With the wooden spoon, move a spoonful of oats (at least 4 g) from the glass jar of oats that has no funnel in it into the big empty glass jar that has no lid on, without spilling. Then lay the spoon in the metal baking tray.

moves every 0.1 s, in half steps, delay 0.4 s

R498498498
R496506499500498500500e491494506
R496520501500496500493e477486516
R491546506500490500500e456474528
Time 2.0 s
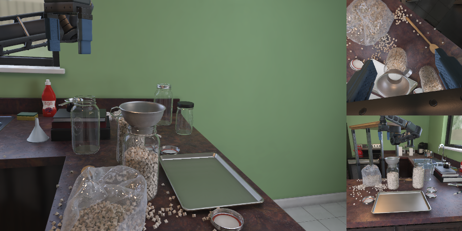C515 R437510414501600500413500550094e411490489

R488576510500486500486e440466536
R485602516500480500500e446488537
R482620519500476500479e463528536
R482630519500476500500e477560534
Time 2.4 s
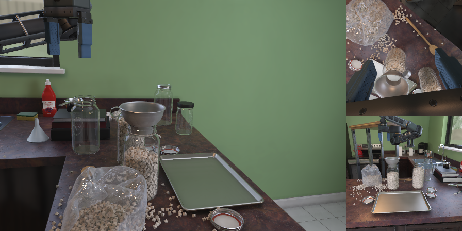C515 R437515414500600500412500547094e406487492

R480630519500476500475e482572529
R481628517500476500500e483578527
R482628519500474500486
R482628519500474498500
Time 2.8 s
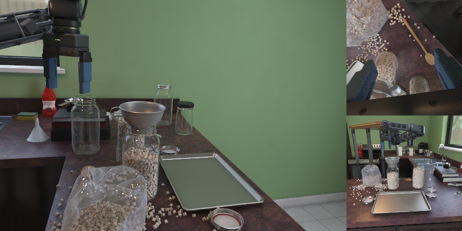C515 R434540418500600501405500532082e398491499

R480632519500474498492
R482626519500476500500
R485624524500478500489
R492614533500482500500
